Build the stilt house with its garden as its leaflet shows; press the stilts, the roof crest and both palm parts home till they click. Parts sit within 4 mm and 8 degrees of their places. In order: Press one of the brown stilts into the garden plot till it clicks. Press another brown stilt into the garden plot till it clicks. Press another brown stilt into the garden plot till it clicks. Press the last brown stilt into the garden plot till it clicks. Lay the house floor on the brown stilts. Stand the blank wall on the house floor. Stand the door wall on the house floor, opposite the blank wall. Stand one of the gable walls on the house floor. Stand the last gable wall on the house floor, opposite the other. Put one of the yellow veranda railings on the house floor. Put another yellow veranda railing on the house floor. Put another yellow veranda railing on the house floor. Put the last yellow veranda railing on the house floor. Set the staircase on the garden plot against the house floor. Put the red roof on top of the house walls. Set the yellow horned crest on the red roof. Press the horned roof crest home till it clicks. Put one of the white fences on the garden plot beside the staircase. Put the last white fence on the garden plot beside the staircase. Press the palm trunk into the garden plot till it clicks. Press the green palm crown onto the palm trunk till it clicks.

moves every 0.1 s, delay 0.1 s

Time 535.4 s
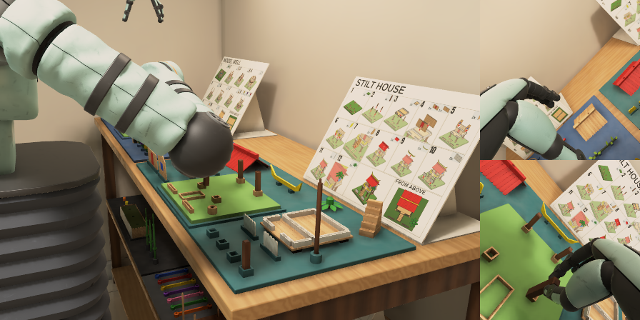C516 R483574483502600502592498540000t514531603i517548604m505537553e487542406 L436500582499600500409499458081t513510603i518411604m503410605e347486573

R492498526
R493499523
R494500520
R495501517
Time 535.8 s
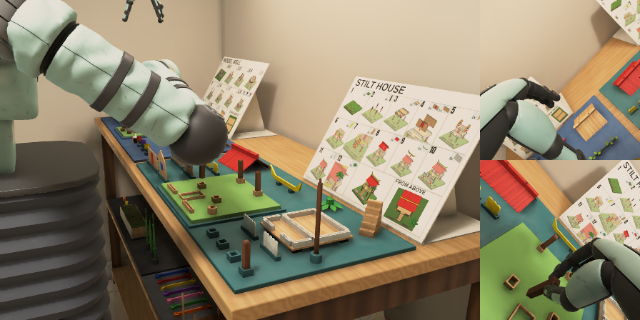C516 R480575494502600502592498540000t514531603i517548604m505537553e485543415 L436500582499600500409499458081t513510603i518411604m503410605e347486573

R497504511
R498507506
R499507502
R499505499
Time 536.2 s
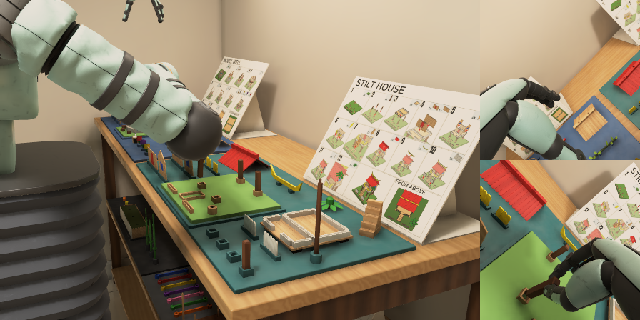C516 R479577500502600502592497540000t514531603i517548604m505537553e483543420 L436500582499600500409499458081t513510603i518411604m503410605e347486573

R500502498t504514495
hold
R499499499
hold
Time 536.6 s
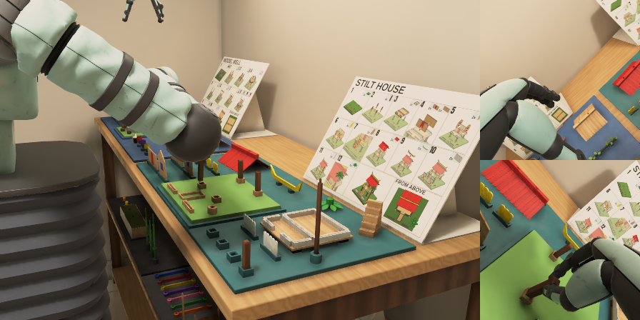C516 R479579500502600503592497540000t515531603i517547604m505537553e483543420 L436500582499600500409499458081t513510603i518411604m503410605e347486573

hold
R500499498500503499500
R500500497499506498500
R499501497499507497500
